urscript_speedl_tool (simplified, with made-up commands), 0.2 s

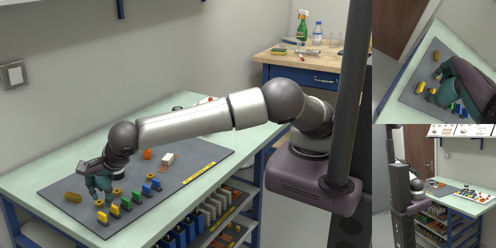R -244 572 803, 0 100 1, -75 0 66, 24, tips 15 20 124, 15 74 125, 7 44 74, -10 40 66, -21 39 60. Base. Camera 654, -2 41 91, 100 4 0

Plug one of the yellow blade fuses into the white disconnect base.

speedl(in_tool([0.015, -0.006, 0.021, 0.00, 0.00, 0.00]), a=5)
rq_move(192)
set_thumb([0.000, 0.000, 0.000])
set_index([0.000, 0.000, 0.000])
set_middle([0.000, 0.000, 0.000])
set_ring([0.000, 0.000, 0.000])
set_little([0.000, 0.000, 0.000])
set_base([0.000, 0.000, 0.00])
